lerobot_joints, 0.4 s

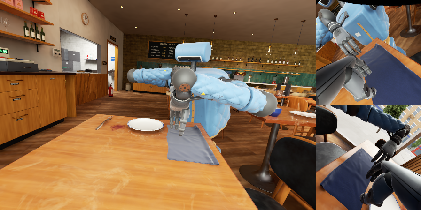R joints 111 3 -82 117 62 -83 70, 425 128 91, 0 0 -100, 71 71 0, 46, tips 17 16 124, 26 78 125, 6 78 125, -15 78 121. L joints 100 45 -71 82 120 -106 -89, 554 257 71, 0 1 -100, 69 72 1, 41, tips 17 -19 123, 26 -75 124, 6 -77 124, -15 -78 121. Torso joints 138. Camera 991 597 279, -66 -72 -21, -75 66 7
{"right_j1.pos": 111.2, "right_j2.pos": 3.2, "right_j3.pos": -81.6, "right_j4.pos": 117.3, "right_j5.pos": 62.5, "right_j6.pos": -82.9, "right_j7.pos": 69.9, "right_grip.pos": 47, "right_thumb_x.pos": 16.8, "right_thumb_y.pos": 15.6, "right_thumb_z.pos": 123.6, "right_index_x.pos": 26.3, "right_index_y.pos": 77.7, "right_index_z.pos": 124.9, "right_middle_x.pos": 5.6, "right_middle_y.pos": 77.6, "right_middle_z.pos": 124.7, "right_ring_x.pos": -15.4, "right_ring_y.pos": 77.8, "right_ring_z.pos": 120.8, "left_j1.pos": 99.9, "left_j2.pos": 45.1, "left_j3.pos": -70.5, "left_j4.pos": 81.8, "left_j5.pos": 120.1, "left_j6.pos": -106.3, "left_j7.pos": -88.9, "left_grip.pos": 43, "left_thumb_x.pos": 16.8, "left_thumb_y.pos": -18.5, "left_thumb_z.pos": 123.2, "left_index_x.pos": 26.1, "left_index_y.pos": -75.5, "left_index_z.pos": 124.4, "left_middle_x.pos": 5.6, "left_middle_y.pos": -76.8, "left_middle_z.pos": 124.2, "left_ring_x.pos": -15.3, "left_ring_y.pos": -77.7, "left_ring_z.pos": 121.2, "t1.pos": 138.4}

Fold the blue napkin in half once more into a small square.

{"right_j1.pos": 117.2, "right_j2.pos": -12.1, "right_j3.pos": -88.7, "right_j4.pos": 102.5, "right_j5.pos": 63.2, "right_j6.pos": -75.4, "right_j7.pos": 74.9, "right_grip.pos": 47, "right_thumb_x.pos": 17.0, "right_thumb_y.pos": 15.3, "right_thumb_z.pos": 123.7, "right_index_x.pos": 26.2, "right_index_y.pos": 78.4, "right_index_z.pos": 124.7, "right_middle_x.pos": 5.6, "right_middle_y.pos": 77.1, "right_middle_z.pos": 124.5, "right_ring_x.pos": -15.5, "right_ring_y.pos": 77.8, "right_ring_z.pos": 120.7, "left_j1.pos": 99.8, "left_j2.pos": 44.7, "left_j3.pos": -70.8, "left_j4.pos": 82.9, "left_j5.pos": 119.6, "left_j6.pos": -105.4, "left_j7.pos": -88.0, "left_grip.pos": 47, "left_thumb_x.pos": 16.9, "left_thumb_y.pos": -15.9, "left_thumb_z.pos": 123.9, "left_index_x.pos": 26.1, "left_index_y.pos": -77.4, "left_index_z.pos": 125.1, "left_middle_x.pos": 5.6, "left_middle_y.pos": -77.9, "left_middle_z.pos": 124.9, "left_ring_x.pos": -15.7, "left_ring_y.pos": -77.4, "left_ring_z.pos": 121.2, "t1.pos": 138.4}
